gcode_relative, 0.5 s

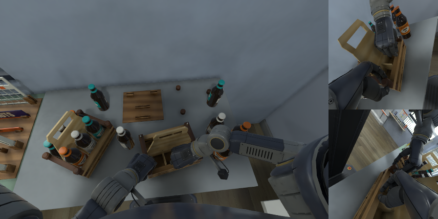R 228 -84 87, 10 3 -99, -26 96 0, 0, tips 15 36 124, 16 57 125, 6 44 74, -9 40 67, -21 39 59. L 207 47 108, 1 0 -100, -79 61 -1, 17, tips 15 -30 124, 23 -65 126, 6 -61 125, -10 -43 56, -21 -42 51. Base. Head -6 60. Camera 97 -6 773, 50 -5 -87, -10 -99 0

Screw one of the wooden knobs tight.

T1 G91 G1 X0.0 Y0.0 Z0.0 A0.0 B0.0 C0.0 S4.9
T1 M100 (index) 0.1 1.3 0.4
T2 G91 G1 X0.4 Y0.0 Z-0.2 A-0.1 B0.2 C-4.6 S2.3
